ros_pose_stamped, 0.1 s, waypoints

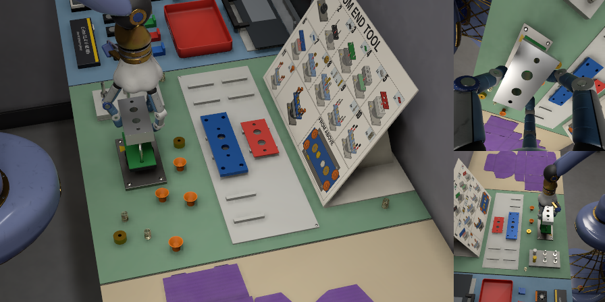R 413 52 123, 1 0 -100, 100 -7 1, 60, tips 0 -46 147, 29 18 145, -29 18 146. Base. Camera 231 -1067 1092, 22 69 -69, 95 -30 0
pose: {position: {x: 0.4128, y: 0.0516, z: 0.1230}, orientation: {x: 0.733, y: 0.681, z: 0.002, w: 0.002}}
gripper: {position: 0.0604}
thumb: {thumb_x: 0.0000, thumb_y: -0.0461, thumb_z: 0.1470}
index: {index_x: 0.0290, index_y: 0.0181, index_z: 0.1454}
middle: {middle_x: -0.0291, middle_y: 0.0182, middle_z: 0.1458}
base: {forward: 0.0000, left: 0.0000, turn_left: 0.000}

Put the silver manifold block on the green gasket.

pose: {position: {x: 0.4129, y: 0.0515, z: 0.1240}, orientation: {x: 0.733, y: 0.681, z: 0.002, w: 0.000}}
gripper: {position: 0.0454}
thumb: {thumb_x: 0.0000, thumb_y: -0.0265, thumb_z: 0.1435}
index: {index_x: 0.0290, index_y: 0.0061, index_z: 0.1434}
middle: {middle_x: -0.0272, middle_y: 0.0057, middle_z: 0.1435}
base: {forward: 0.0000, left: -0.0005, turn_left: 0.000}
